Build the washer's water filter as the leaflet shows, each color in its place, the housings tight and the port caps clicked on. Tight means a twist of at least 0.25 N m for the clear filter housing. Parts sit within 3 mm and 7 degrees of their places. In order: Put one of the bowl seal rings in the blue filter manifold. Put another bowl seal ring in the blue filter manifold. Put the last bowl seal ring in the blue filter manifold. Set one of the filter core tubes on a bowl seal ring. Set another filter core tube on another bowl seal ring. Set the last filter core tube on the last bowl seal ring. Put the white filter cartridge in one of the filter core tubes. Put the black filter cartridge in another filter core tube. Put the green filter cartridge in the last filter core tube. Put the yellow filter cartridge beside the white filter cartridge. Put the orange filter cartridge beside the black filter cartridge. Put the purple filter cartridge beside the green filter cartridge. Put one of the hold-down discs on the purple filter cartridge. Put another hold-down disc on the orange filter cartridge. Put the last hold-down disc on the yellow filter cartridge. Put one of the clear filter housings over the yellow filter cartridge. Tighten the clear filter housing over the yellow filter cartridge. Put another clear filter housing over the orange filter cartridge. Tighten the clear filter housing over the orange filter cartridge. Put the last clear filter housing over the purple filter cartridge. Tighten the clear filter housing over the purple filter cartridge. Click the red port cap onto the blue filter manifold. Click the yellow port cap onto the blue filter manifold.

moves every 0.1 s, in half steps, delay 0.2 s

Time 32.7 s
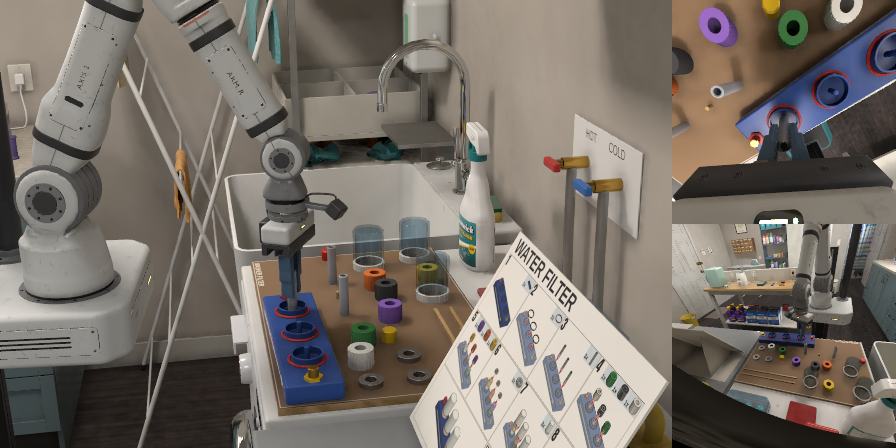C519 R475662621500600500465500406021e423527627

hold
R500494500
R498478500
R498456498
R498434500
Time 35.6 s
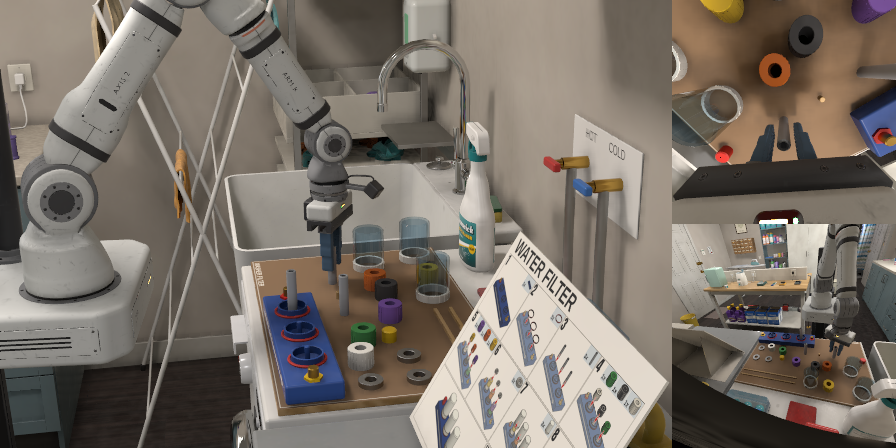C519 R491670668500600500465500406022e438537649

hold
hold
R500496500
R500482500
R498462498
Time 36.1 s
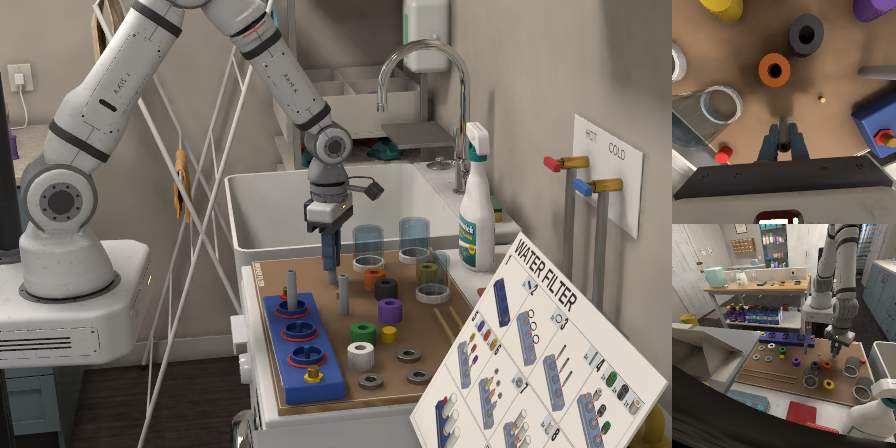C519 R491670668500600500465500406015e438537649

R496434489
R495412474
R489402445
R485402413
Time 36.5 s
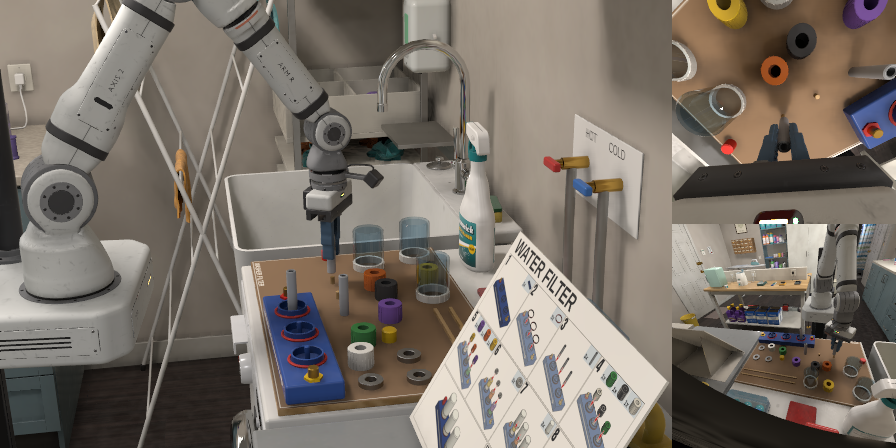C519 R491659666500600500465500406015e429531645

R481408392
R477422383498500500500
R477454381
R477488381
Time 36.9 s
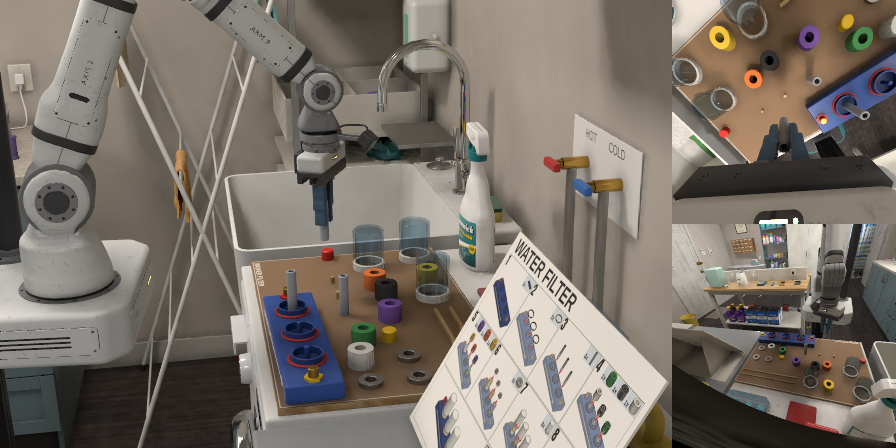C519 R487639647500600501465501406015e412523634

R478526379
R479554380
R479576383
R481582392
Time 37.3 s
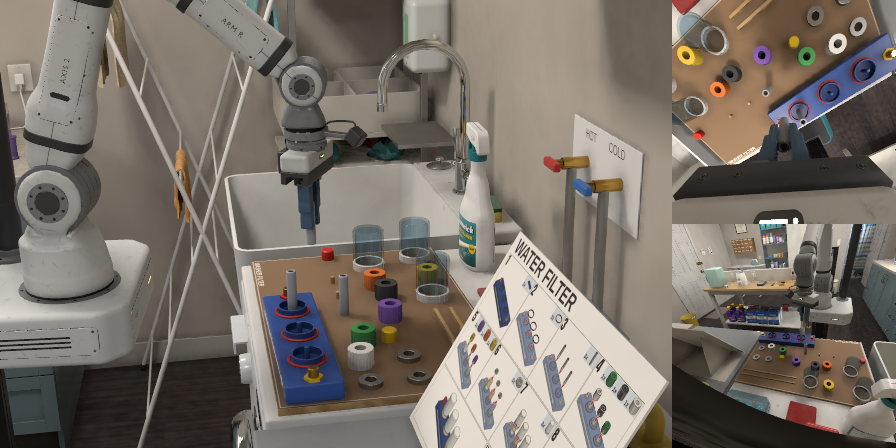C519 R482638621501600501465501406015e411523627

R484566419
R490544447
R495526474
R500516492
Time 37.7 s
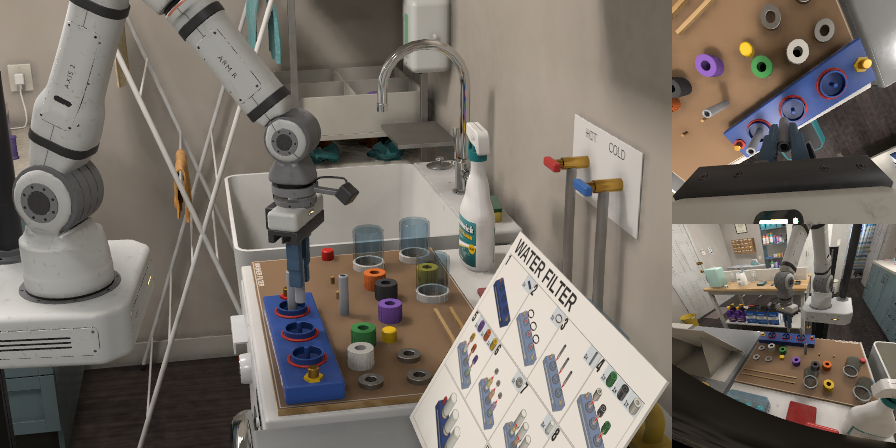C519 R479653601500600501465501406015e419526619

R500508500
hold
R500500500
hold
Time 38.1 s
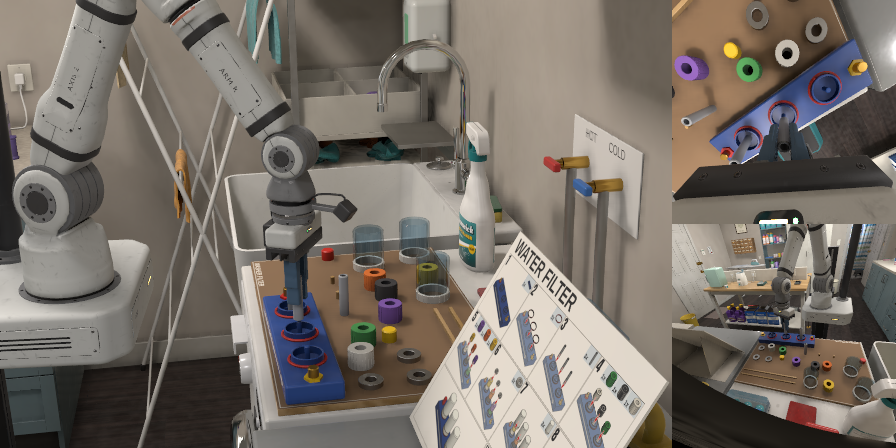C519 R479656599500600500465500406015e421527618

hold
R500504500
R502508500
R502510500
R502510500
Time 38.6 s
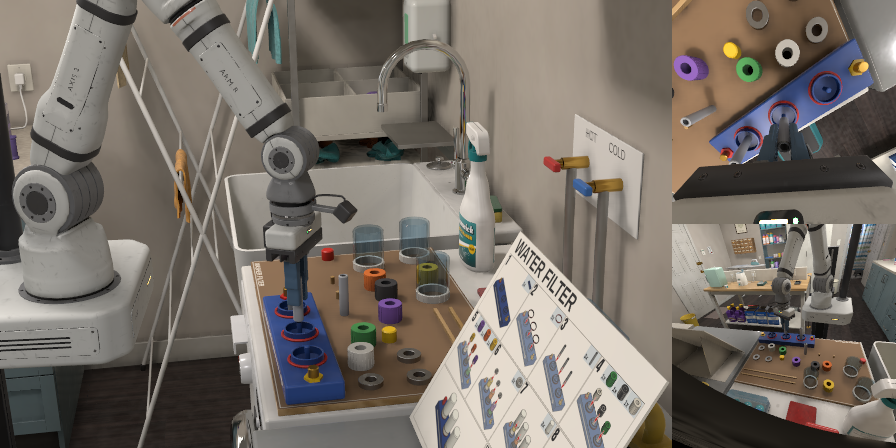C519 R479657599500600500465500406015e422527618

R500510500
R500510500
R500510500
R500508500
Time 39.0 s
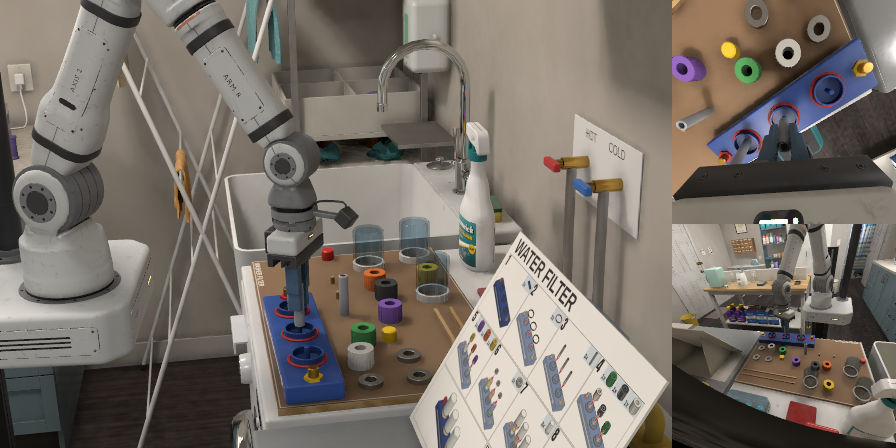C519 R479659599500600500465500406014e424528618

R500508500
R500510500
R500510500
R500508500
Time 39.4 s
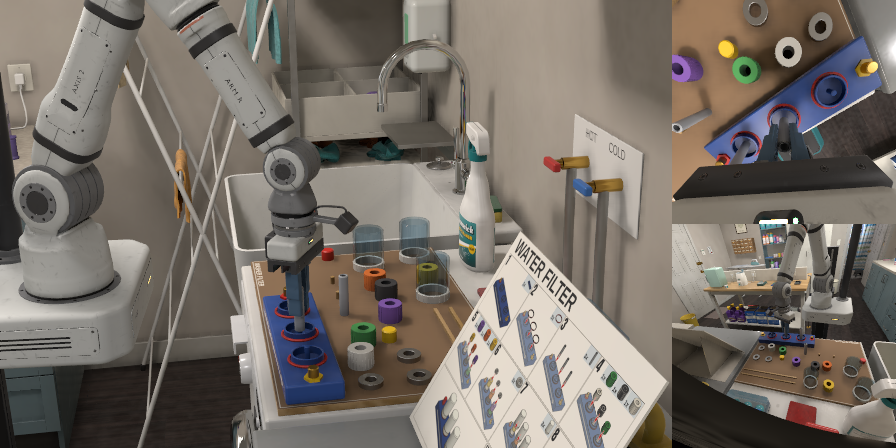C519 R479661599501600500465500406014e425529617

R500506500
hold
hold
R500500500500500500514
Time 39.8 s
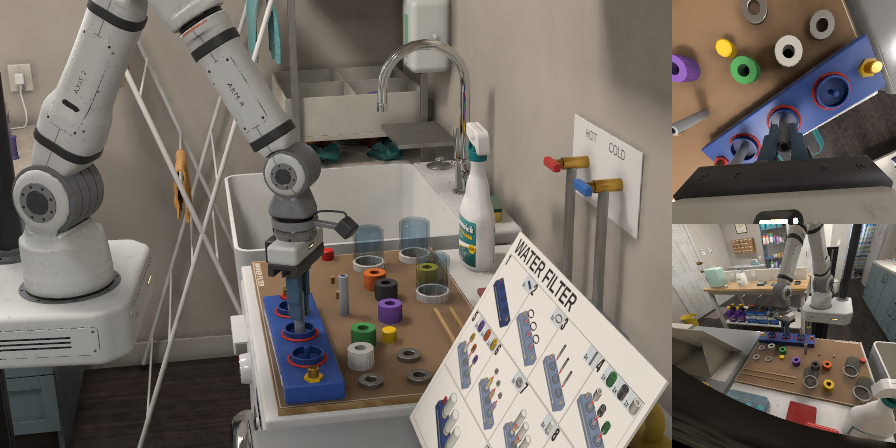C519 R479662599500600500465500406014e426529617

R500500500500500500511
hold
hold
R500488500
R498470500
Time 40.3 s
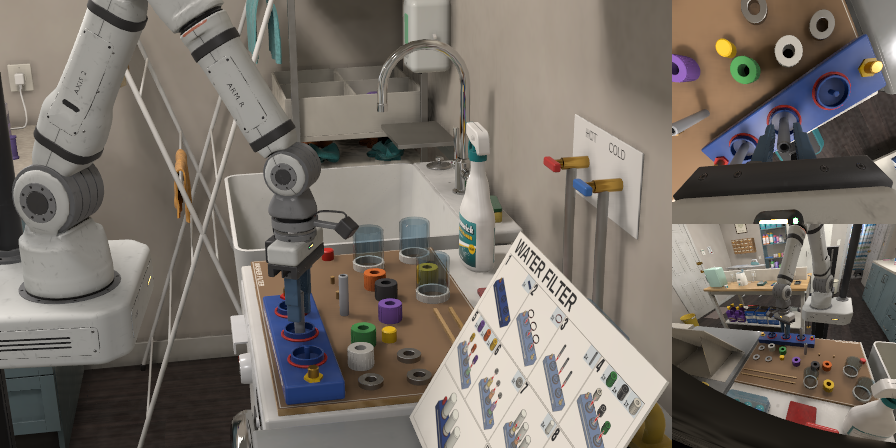C519 R479662599500600500465500406025e426529617

R498446500
R500426500
R506432509500500500505
R514460529
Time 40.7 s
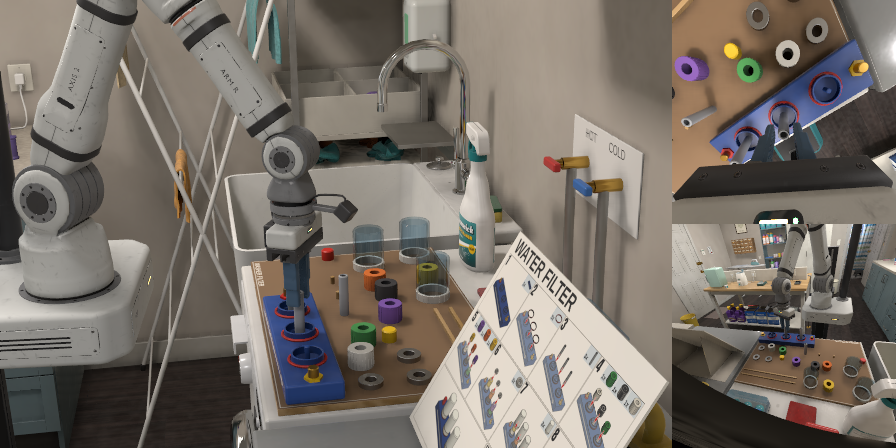C519 R479652599501600500465500406025e418526619

R529486557
R544500586500500502497
R552516606
R559536612
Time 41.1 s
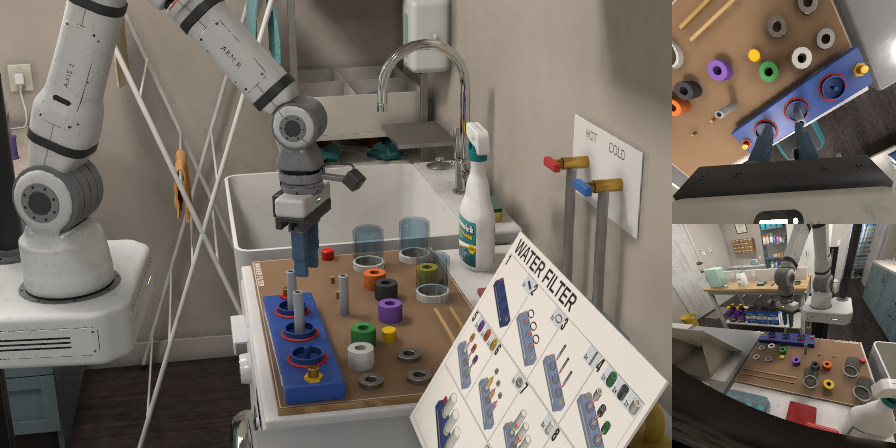C519 R485646611500600499465499406029e418525624

R552546596
R535544568
R519528538502500498500
R509512516
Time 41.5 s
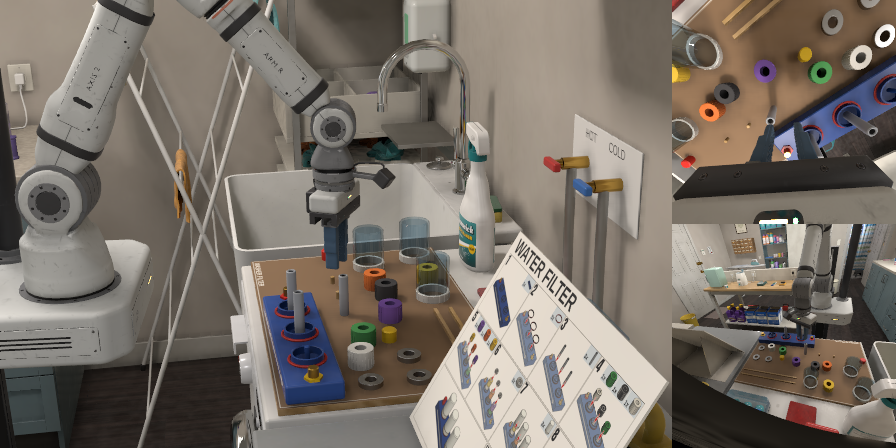C519 R495655631499600499465499406027e430530631

hold
hold
hold
R498524498
R498548498
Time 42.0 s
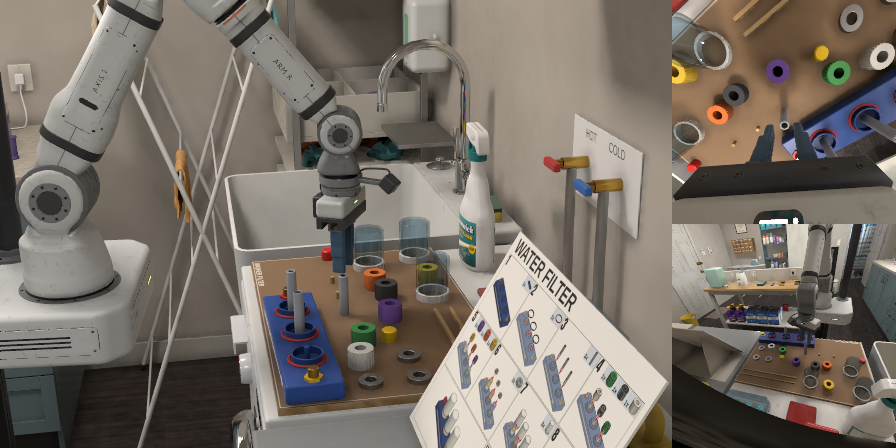C519 R496656633500600500465500406027e432531632

R500558500
R500554500
R500536500
R500518500500500500473
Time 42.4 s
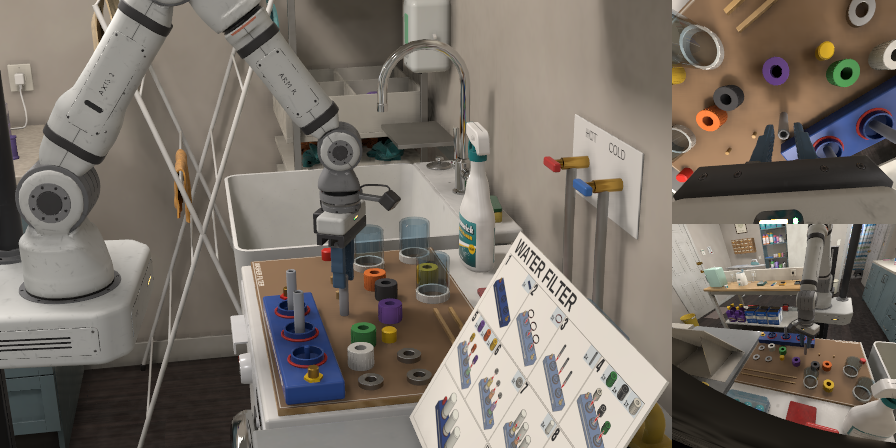C519 R496666633500600500465500406027e439536632

R500506500
hold
hold
hold
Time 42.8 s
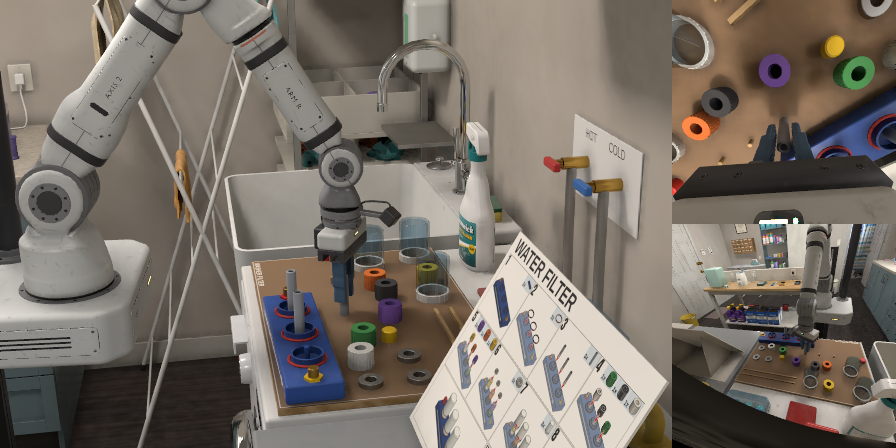C519 R496670633500600500465500406015e441537632

hold
R498498500
R498482500
R498462500
R498436491
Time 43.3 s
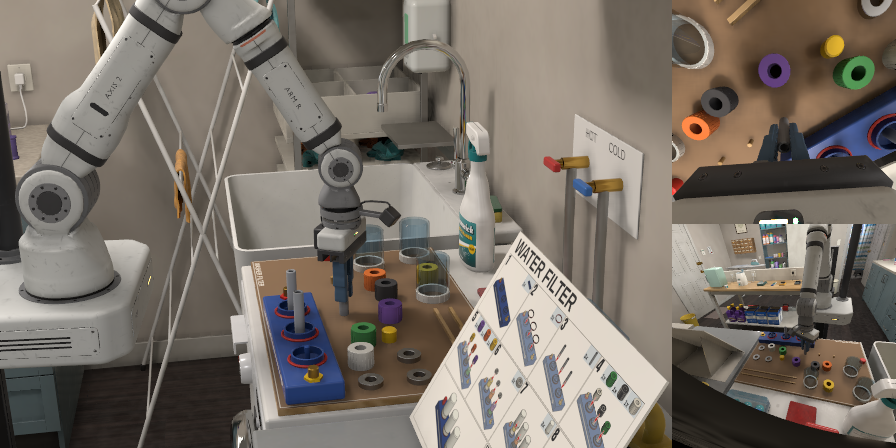C519 R496669633500600500465500406015e440536632

R495420476
R486432446
R480456416
R475480393
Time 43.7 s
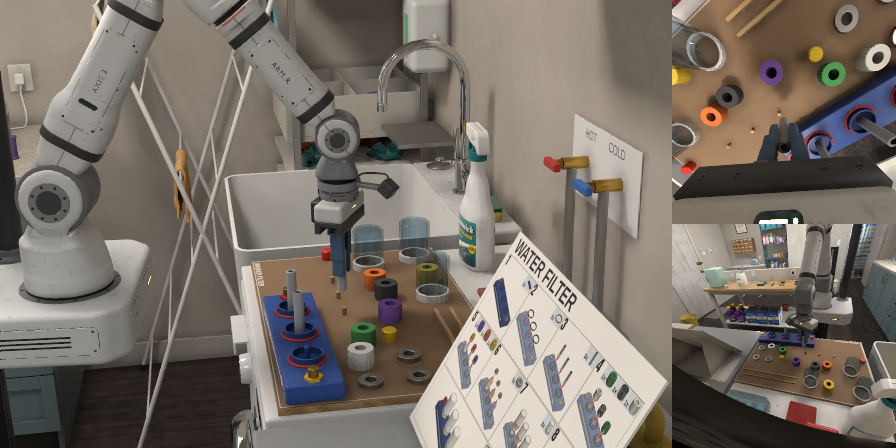C519 R495654627500600500465500406015e429530629

R472492384
R471498382
R471500382
R470504384
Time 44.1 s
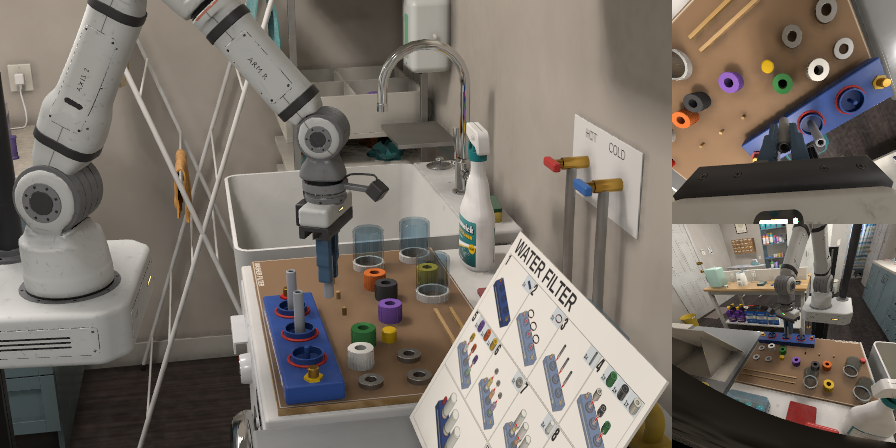C519 R489651603500600501465501406015e425528620

R473508391
R480514416
R486520446
R495518474
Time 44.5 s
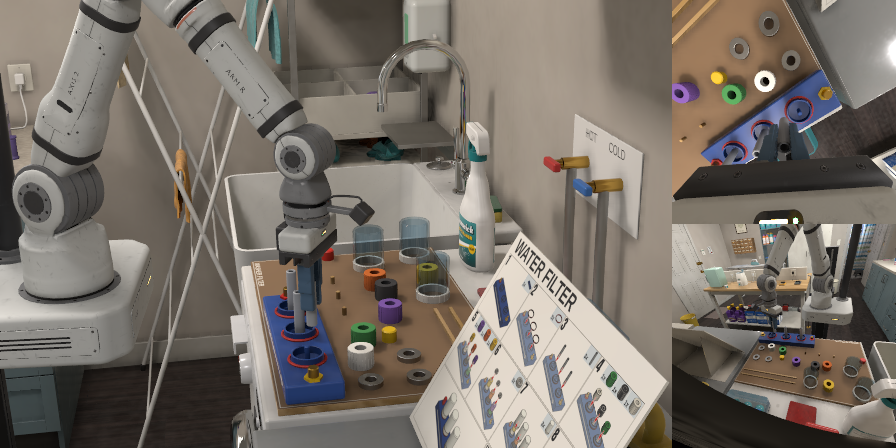C519 R483653581500600501465501406015e424530610

R498514491
hold
hold
hold
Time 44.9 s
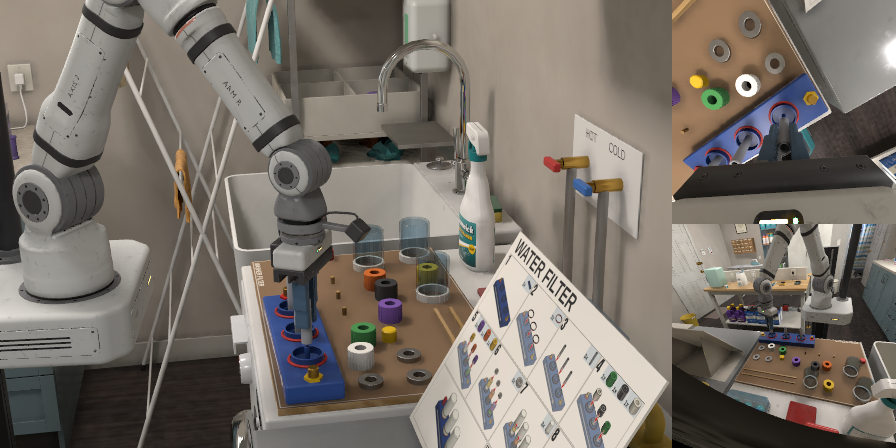C519 R483656577500600500465500406015e426531608

R502502500
R502506502
R500508502
R500510500
R500510500
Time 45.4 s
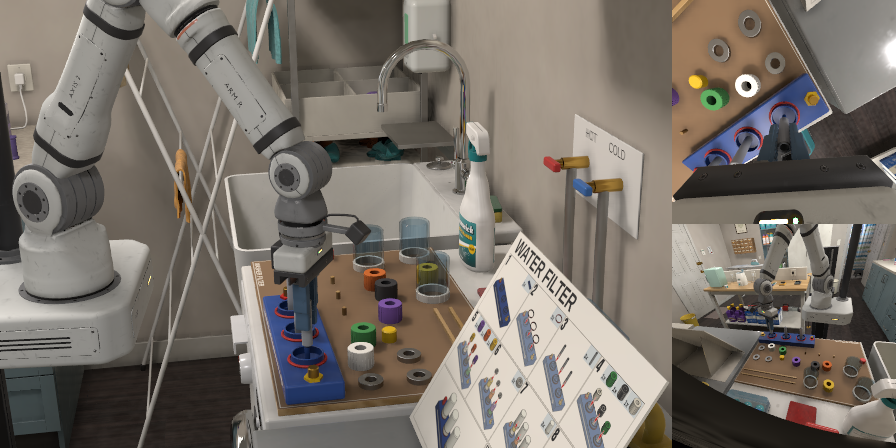C519 R483657578500600500465500406015e426531608

R500510500
R500510500
R500510500
R500510500
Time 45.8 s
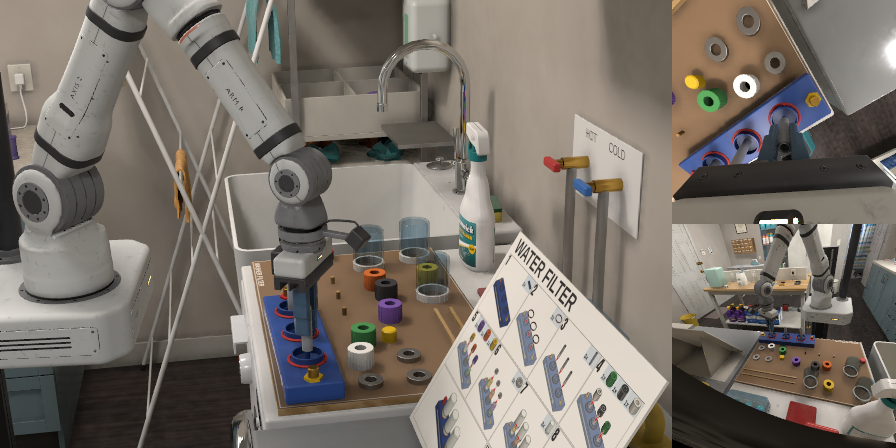C519 R483659578500600500465500406015e428532607

R500508500
R500508500
R500508500
R500508500
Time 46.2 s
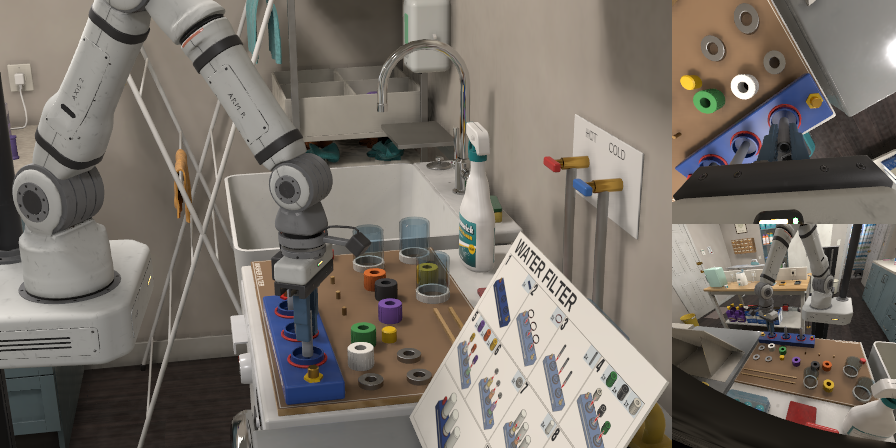C519 R483661578500600500465500406015e429533607

hold
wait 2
R500500500500500500514
R500500500500500500510
hold
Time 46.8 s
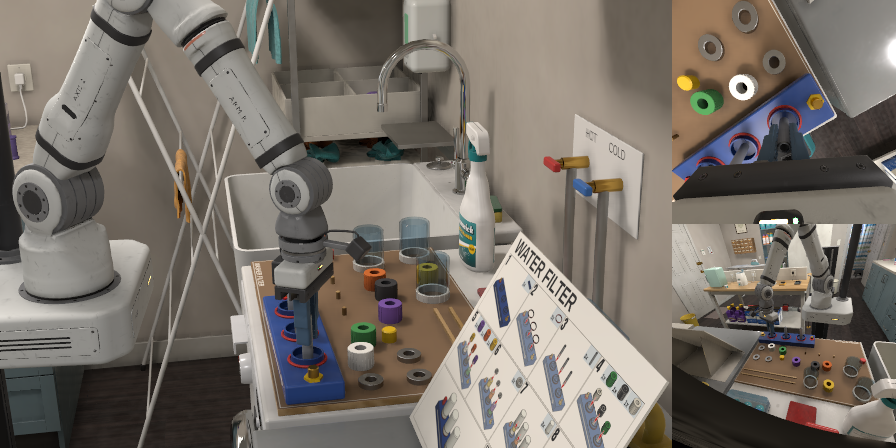C519 R483662578500600500465500406015e429533606

hold
hold
hold
R500488500
R500468500
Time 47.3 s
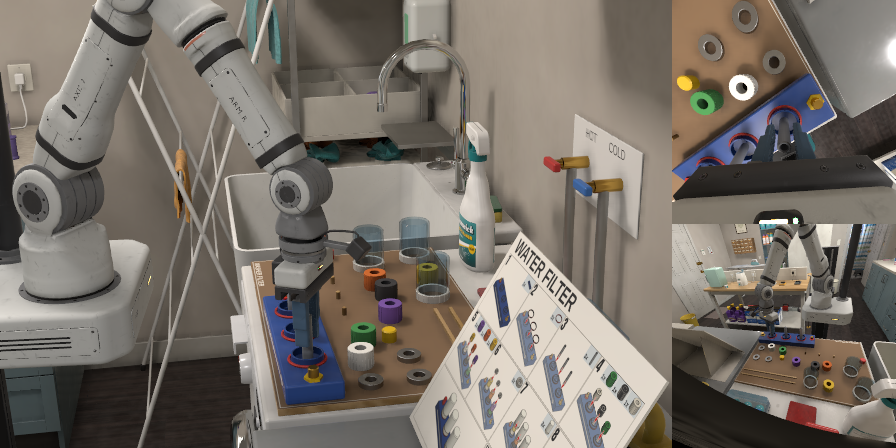C519 R483662578500600500465500406025e429533606

R500442500
R500420500
R511428504500500500525
R530460514
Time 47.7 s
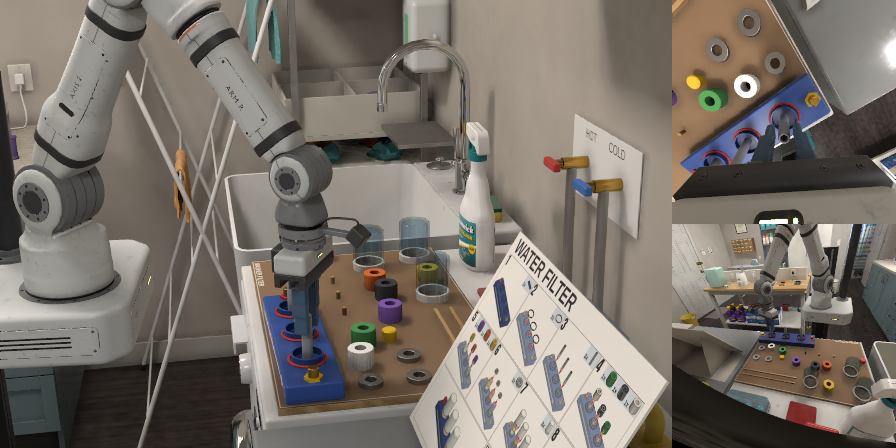C519 R483653578500600500465500406025e423529610

R558502524
R583538535
R581566535
R556586526
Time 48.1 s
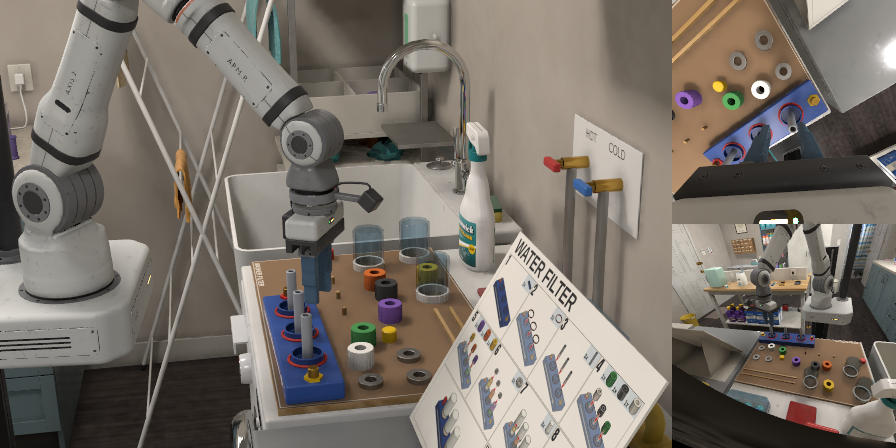C519 R492648581500600500465500406047e429532611

R528580514
R509556506
R502530500
R498512500
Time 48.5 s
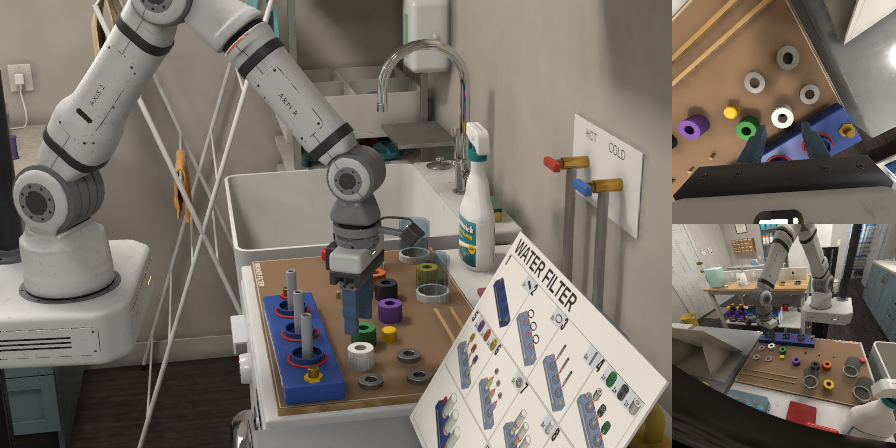C519 R502664586499600500465500406050e442540609

hold
hold
hold
R500510500
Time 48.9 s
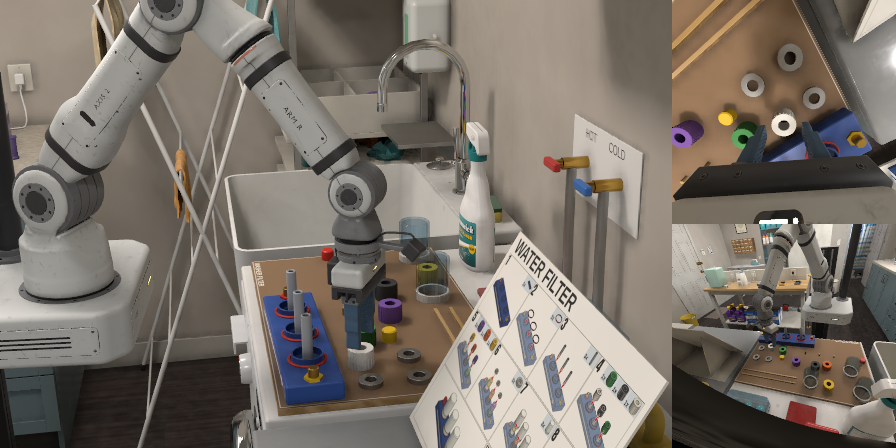C519 R502667586500600500465500406050e442541609

R500522500
R500526500
R500524500
R498518500
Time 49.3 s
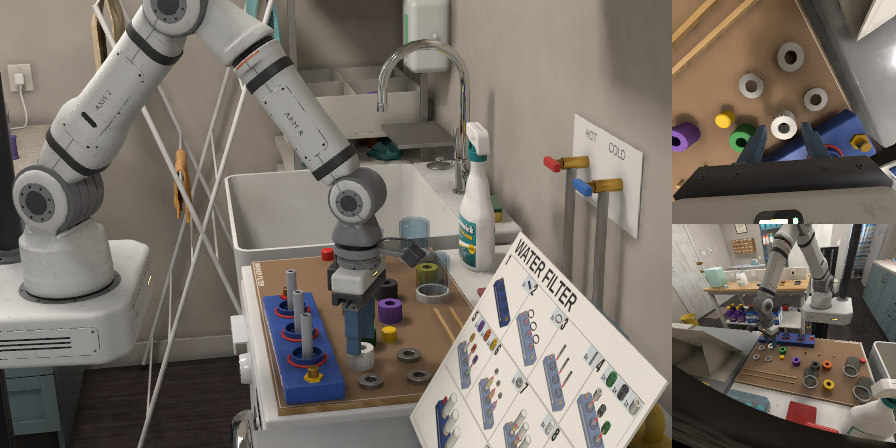C519 R502670586500600500465500406050e444543608

R498512500500500500460
R500506500500500498460
R500502500500500498460
R500498500500500500461
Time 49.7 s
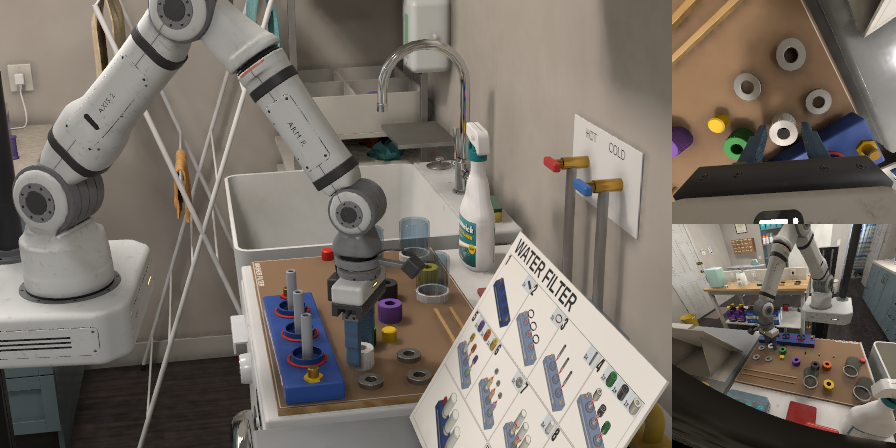C519 R502673586500600500465500406039e446544607

hold
hold
R500498500
R500484500
R497466504
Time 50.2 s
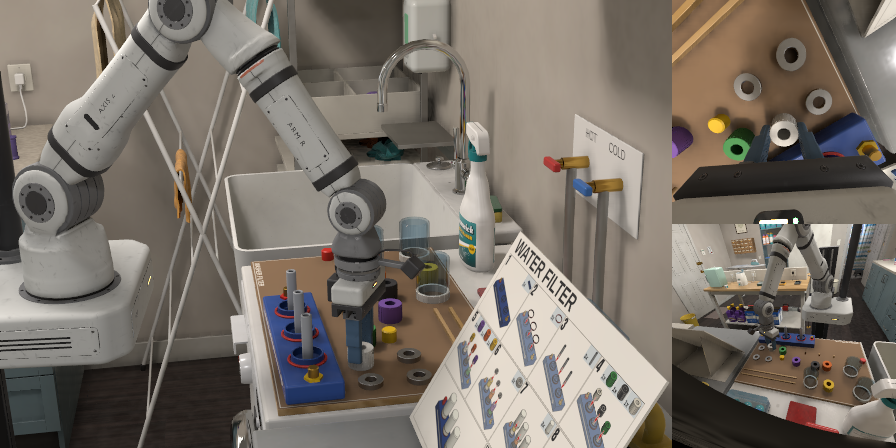C519 R502673586500600500465500406037e446544607

R487440516
R475422534
R456412554
R442412574
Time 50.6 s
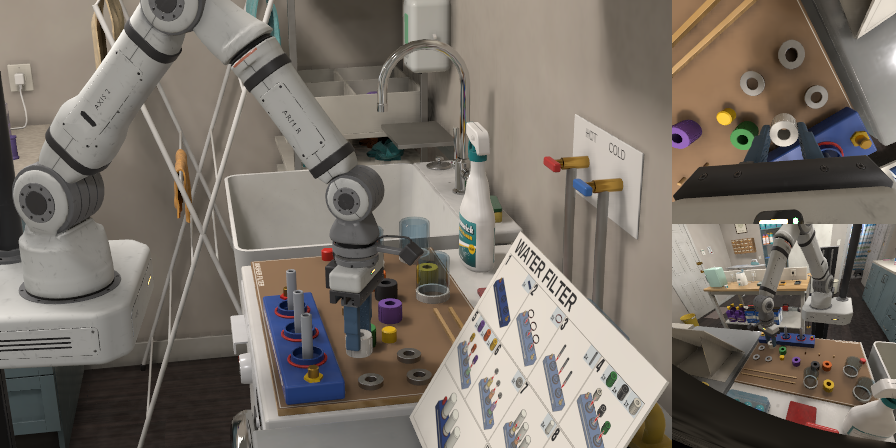C519 R501664589501600500465500406037e438537612

R432420586
R429434590
R432462586
R437490579
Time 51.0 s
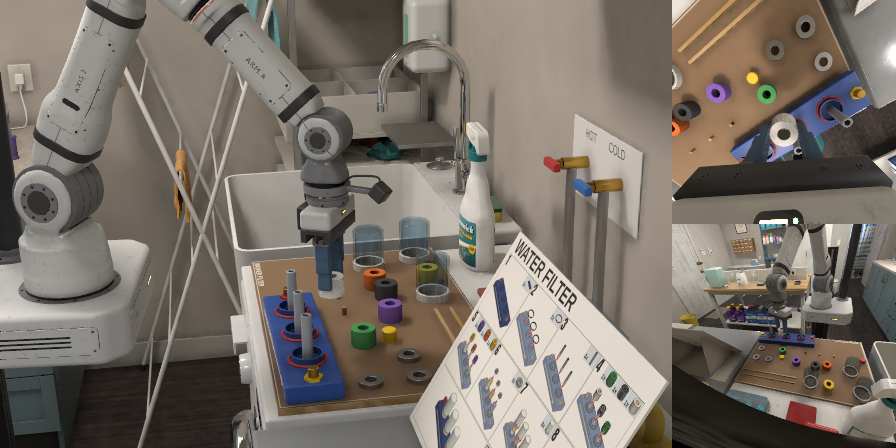C519 R488646605501600499465500406037e417525623

R453510560
R470518537
R486518518
R497514505
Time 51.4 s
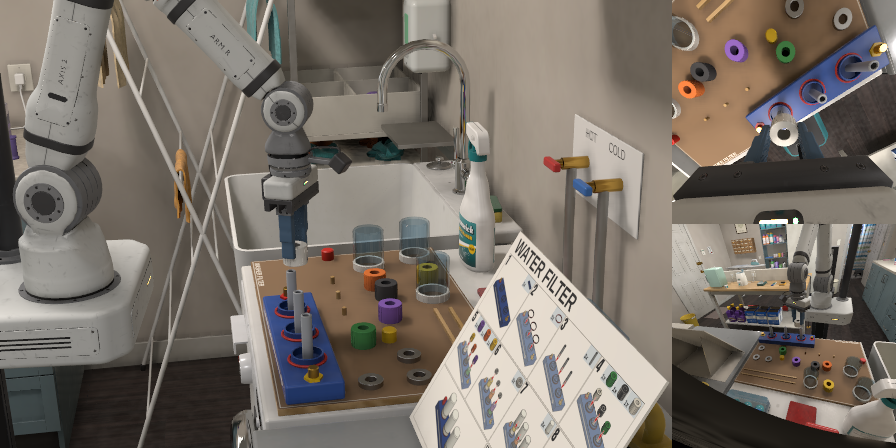C519 R476644620501600499465500406037e409522628

hold
hold
hold
R500504500
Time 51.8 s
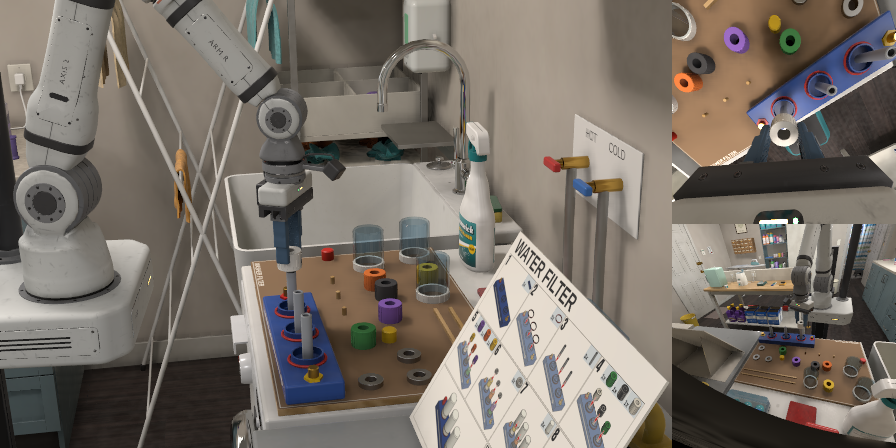C519 R475647621500600500465500406037e410522628

R502508498
R502514498
R500518500
R500528502
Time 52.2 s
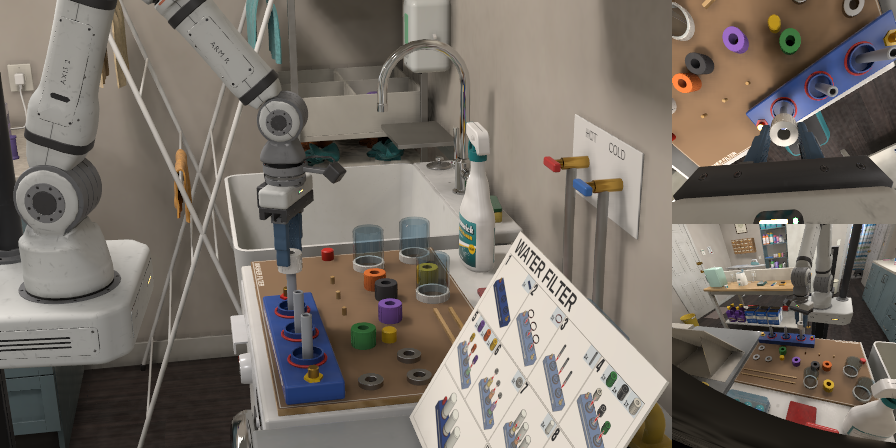C519 R475648621500600500465500406037e411523628

R500538502
R502546500
R500546500
R500544500
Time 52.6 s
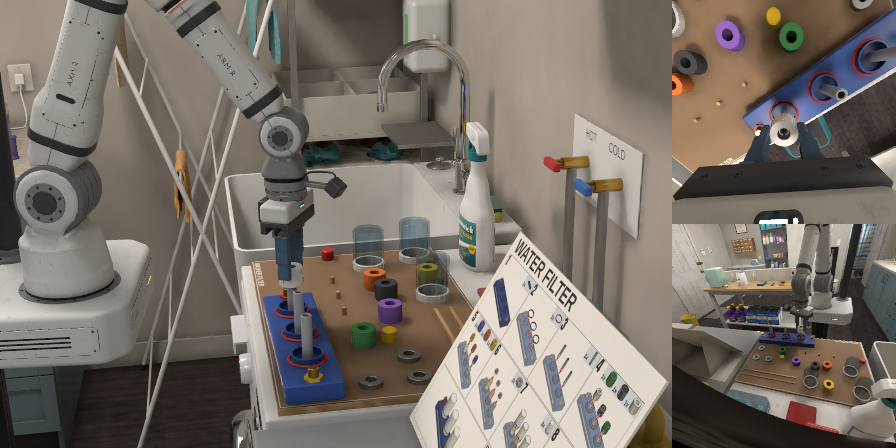C519 R475656621500600500465500406037e418525627

R500542500
R500532500
R498518500
R498506500
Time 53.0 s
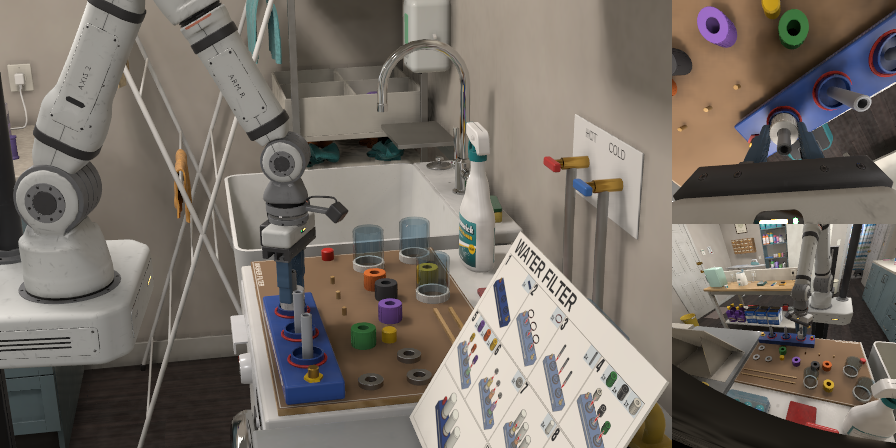C519 R475665621500600500465500406037e426528626

hold
hold
R500500500500500500514
R500500500500500500510
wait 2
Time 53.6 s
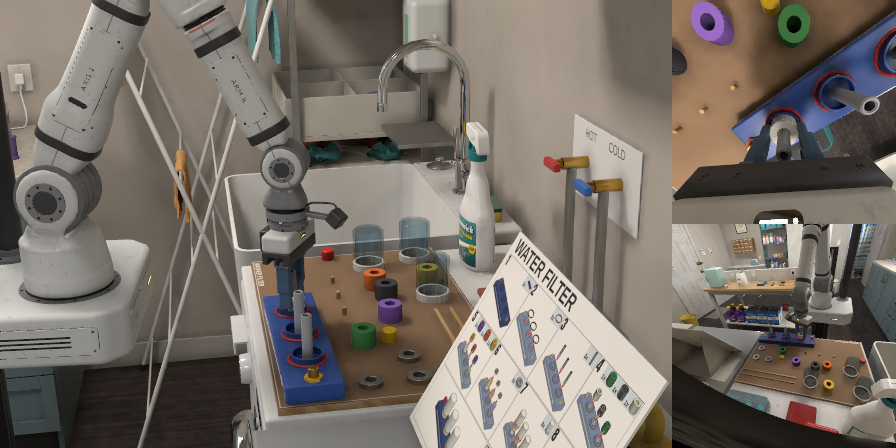C519 R475666621500600500465500406037e426529626

hold
hold
R500490500
R500476500
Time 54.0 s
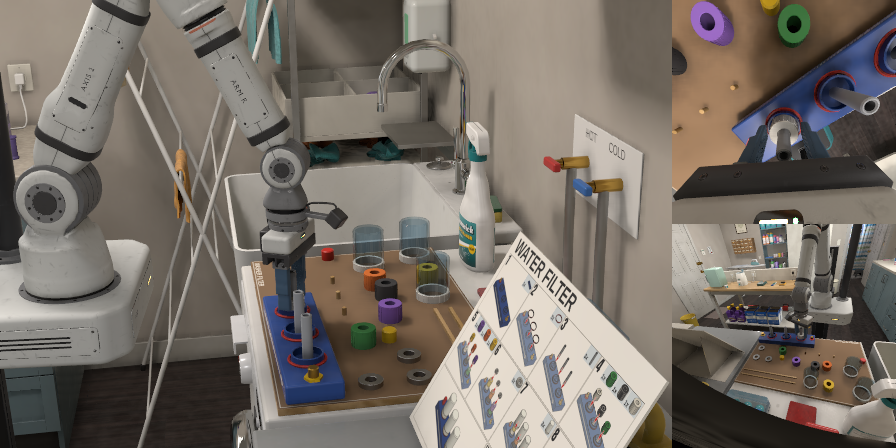C519 R475666621500600500465500406047e426529626

R500452500
R500428500
R500422500
R502434502
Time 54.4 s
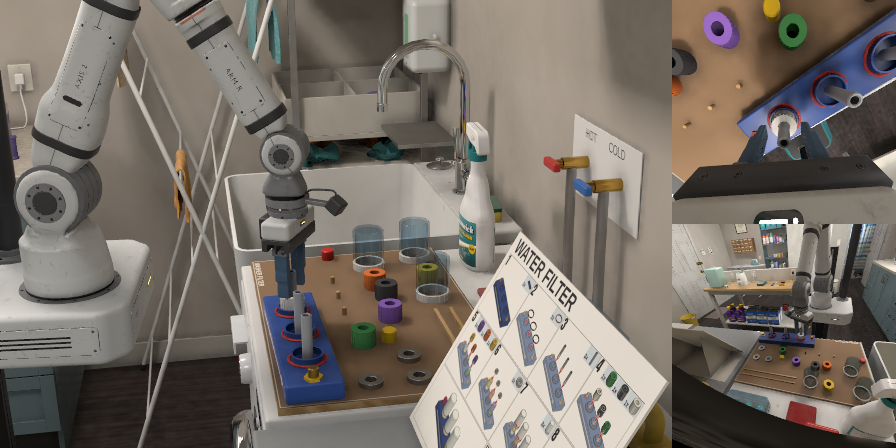C519 R475656621500600500465500406047e418525627

R516456511500500500506
R536480524500502500500
R559498541500506502500
R578510557500508502500
